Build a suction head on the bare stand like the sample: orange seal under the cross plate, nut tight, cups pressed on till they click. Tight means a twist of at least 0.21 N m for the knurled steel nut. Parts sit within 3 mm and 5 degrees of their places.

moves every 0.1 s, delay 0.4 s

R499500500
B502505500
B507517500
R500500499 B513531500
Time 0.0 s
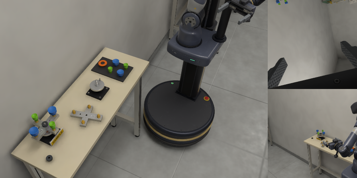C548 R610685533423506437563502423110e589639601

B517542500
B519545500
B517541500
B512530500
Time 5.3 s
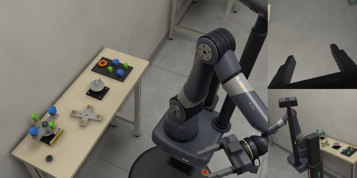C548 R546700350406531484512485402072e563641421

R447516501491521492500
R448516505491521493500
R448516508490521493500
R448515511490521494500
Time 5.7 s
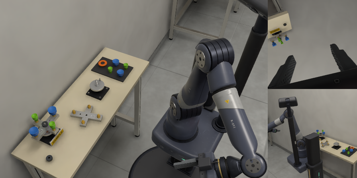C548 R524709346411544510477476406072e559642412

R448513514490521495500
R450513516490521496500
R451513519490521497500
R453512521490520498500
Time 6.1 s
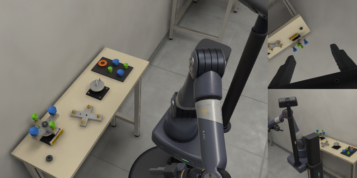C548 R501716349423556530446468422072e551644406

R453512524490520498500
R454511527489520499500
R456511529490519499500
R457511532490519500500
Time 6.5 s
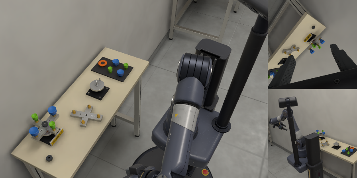C548 R480722356438566543423462448072e541647402

R459510533490519501500
R461510535491520501500
R462510537491520501500
R465510539491519502500
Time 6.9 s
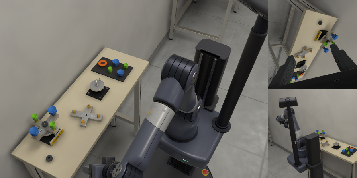C548 R460727368454574549411458480072e530649403

R467509541491519503500
R469509542492518503500
R470510544492518503500
R472510544492518503500
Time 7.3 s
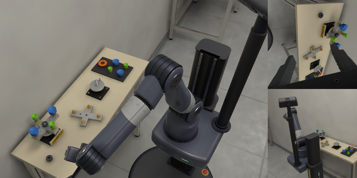C548 R443732384468581549411456513072e519651407

R474510546493518504500
R476510548493518504500
R479510549493518504500
R481510550493518505500
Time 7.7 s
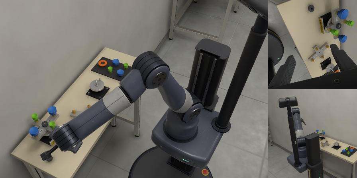C548 R429737403478586546421457543072e509654414

R483511551494518505500
R485510550494517505500
R487510551494517505500
R490511552495517505500
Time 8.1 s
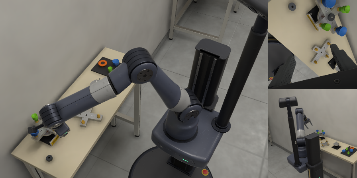C548 R419741424485590542439459567072e502657423

R492511553495518505500
R494512552496517505500
R496512552496516506500
R499512553496516506500
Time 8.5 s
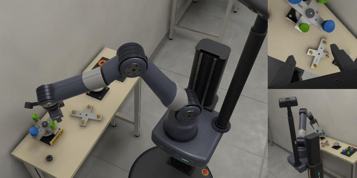C548 R412746446489592537462462585072e496660433

R501511553496516506500
R503513553496516506500
R505513553497517506500
R508513552497516505500
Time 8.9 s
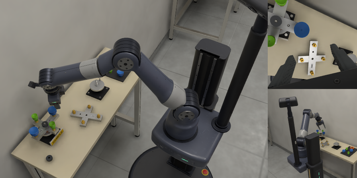C548 R410752470491594533488467594072e492663444

R510514551497516505500
R511514551498516506500
R513514551498515506500
R516514551498515506500
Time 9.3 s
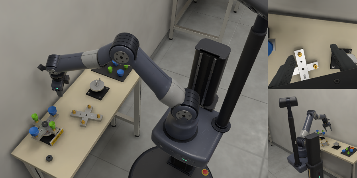C548 R412758493490595529515472595072e491667456

R518515550498516506500
R519514549499515506500
R521515549499515506500
R523515547499515506500
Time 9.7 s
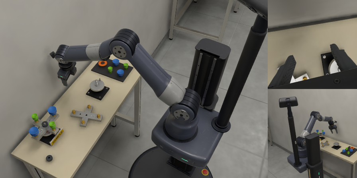C548 R417765516489596528539479590072e492671468

R526516547499515506500
R527515545499515506500
R526514542499514505500
R516508525500508503500
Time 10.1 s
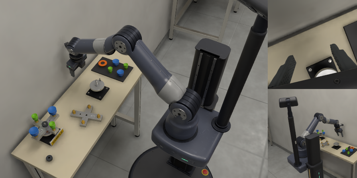C548 R426771537487595528560485579072e495676480

R507502508501503501500
hold
R500499498
hold
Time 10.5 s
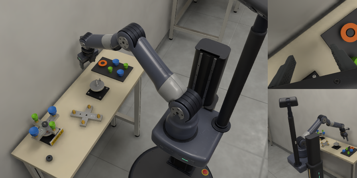C548 R436778556486595529576492564072e498680489

hold
R500499498
R501498497
hold
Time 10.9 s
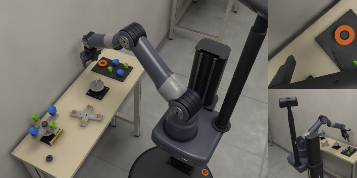C548 R437778557485594530577492564072e498680489

hold
hold
R513506518500506503500
R526513535499512505500
R531515539499513505500
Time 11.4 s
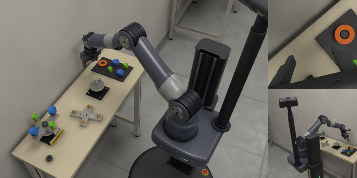C548 R437778556485594530577492564072e498680489

R528512532500511504500
R522509524501509504500
R517507518501507503500
R510503509500504501500
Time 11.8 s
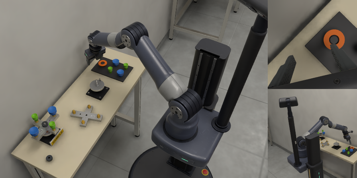C548 R446783568485594531585497553072e502683496

R504501502
hold
R500499499
R500499498
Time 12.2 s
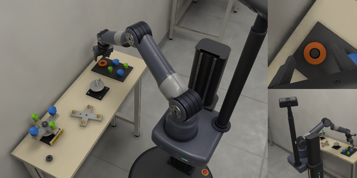C548 R453786576484593533590500544072e505686500

R500504495501500500500
R500509493
R499514496501500500500
R498516501
R498514503
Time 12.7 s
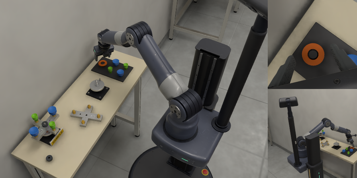C548 R453786576484593533590500544072e505686500

R499509502
R500504501
hold
hold
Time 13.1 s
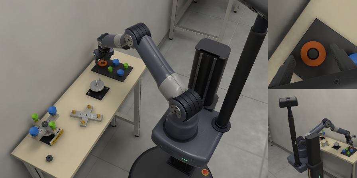C548 R452793575484593534590499544072e504690502

R500499499500500500475
hold
hold
hold
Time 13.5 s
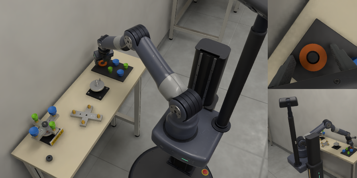C548 R452795576484593534590500544072e503691502

hold
hold
R500499498501500500493
hold
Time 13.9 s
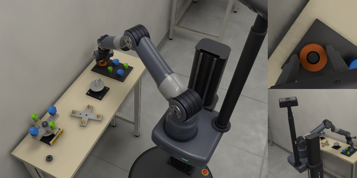C548 R452795576484593534590500544053e503691502

hold
R501499499
hold
hold
hold
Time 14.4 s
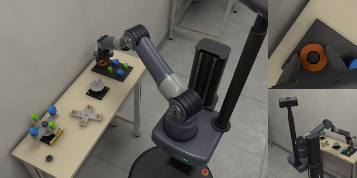C548 R452795576484593534590499544052e503691502

R500493499
R500487496
R500482484500501500500
R499479470499502500500
R498477458499503500500
R497478451500503500500
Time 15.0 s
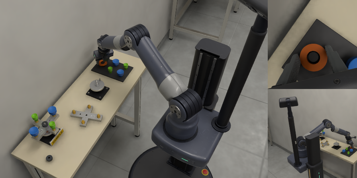C548 R452793576484593534590499544052e504689501

R497479448500503499500
R498479446499504499500
R498480448499504500500
R498480448499503500500
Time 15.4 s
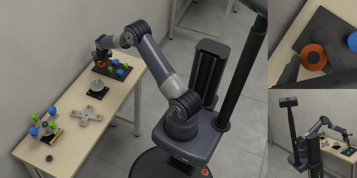C548 R451784560485593535592500540052e504676491

R498482450499503500500
R498486455499503500500
R498495469499502500500
R499503482
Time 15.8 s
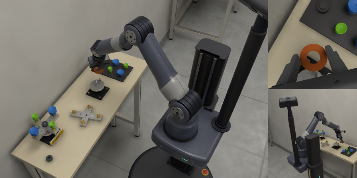C548 R449775537487593535594500535052e506664476

R500504492500501500500
hold
hold
hold
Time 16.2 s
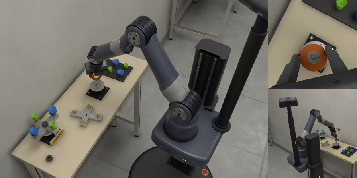C548 R449772523488593534595500532052e506659469

hold
hold
R500500501
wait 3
R501505499500500499500
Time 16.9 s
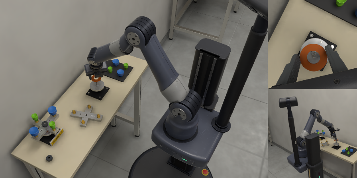C548 R448773522488593535595500532052e506659468

R500511498
R500519498
R500523499501500500500
R500521500
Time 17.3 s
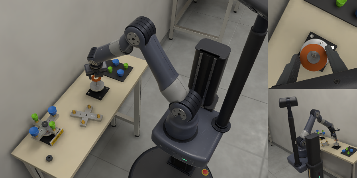C548 R449773522489593535595500532052e505660469

R500514500
R501509499
R501506499
R501503499
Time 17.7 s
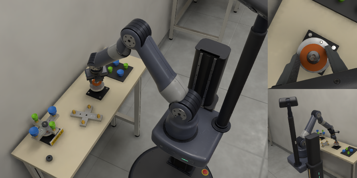C548 R448783522489593535595499532052e501664471

hold
hold
R501500500500500499510
hold
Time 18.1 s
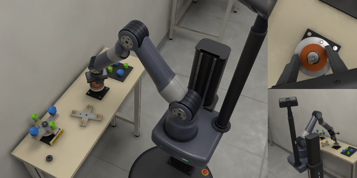C548 R448786522489593535595499532052e500666472

hold
hold
R500496499
R500488499
R499481497499497500500
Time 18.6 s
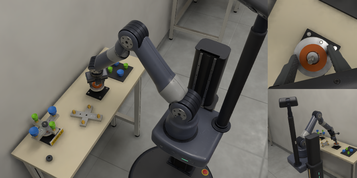C548 R448786522490593535595499532062e500666472

R498477493498493500500
R496480484497485499522
R492487472496474498500
R490494464494466496500
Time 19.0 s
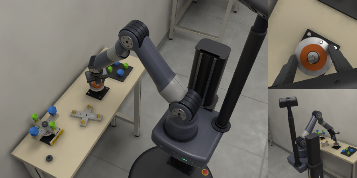C548 R448782522489593535595499532062e502663471

R490498461494464495500
R491501461495464495500
R491502460495463494500
R491503460496462493500
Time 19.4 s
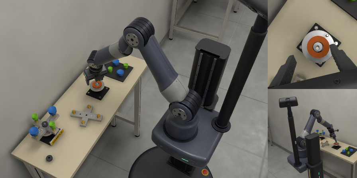C548 R446776513483595526581499558079e505659467

R491503461497463493500
R493505462498463493500
R494509464500463492500
R495516469501464492500
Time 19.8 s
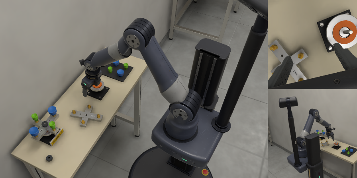C548 R441776497483598508539499592084e503659463

R496524478501465493500
R499524488501472495500
R500518495502481497500
R501510499501489498500
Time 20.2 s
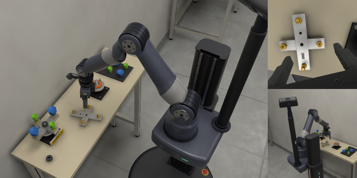C548 R438779481493600500484499599084e497662458

R501503500
hold
hold
hold
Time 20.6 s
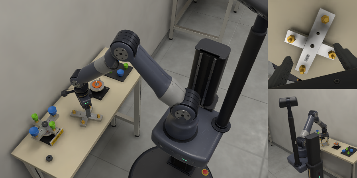C548 R437789476500600501449499586084e491668458

R501507500501500501500
R501515500
R501521499
R501523499
